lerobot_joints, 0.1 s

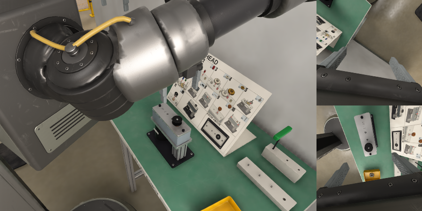R joints 114 36 -114 139 -70 6 -56, 377 -241 1132, 0 -1 -100, 92 -40 1, 110. L joints 118 18 -110 81 -84 28 149, 582 189 1256, 0 0 -100, 0 100 0, 110. Torso joints 890. Base. Camera -93 -473 1554, 61 41 -68, 55 -83 0
{"right_j1.pos": 114.2, "right_j2.pos": 36.2, "right_j3.pos": -114.4, "right_j4.pos": 139.3, "right_j5.pos": -69.7, "right_j6.pos": 5.5, "right_j7.pos": -56.3, "right_grip.pos": 100, "left_j1.pos": 118.1, "left_j2.pos": 17.9, "left_j3.pos": -110.1, "left_j4.pos": 80.7, "left_j5.pos": -84.0, "left_j6.pos": 28.0, "left_j7.pos": 149.5, "left_grip.pos": 100, "t1.pos": 889.8, "forward.pos": 0.0, "left.pos": 0.0, "turn_left.pos": 0.0}

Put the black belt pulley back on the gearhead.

{"right_j1.pos": 116.9, "right_j2.pos": 36.5, "right_j3.pos": -112.9, "right_j4.pos": 139.5, "right_j5.pos": -70.3, "right_j6.pos": 9.4, "right_j7.pos": -56.1, "right_grip.pos": 100, "left_j1.pos": 118.1, "left_j2.pos": 17.9, "left_j3.pos": -110.2, "left_j4.pos": 80.5, "left_j5.pos": -84.0, "left_j6.pos": 28.1, "left_j7.pos": 149.4, "left_grip.pos": 100, "t1.pos": 889.7, "forward.pos": 0.0, "left.pos": 0.0, "turn_left.pos": 0.0}
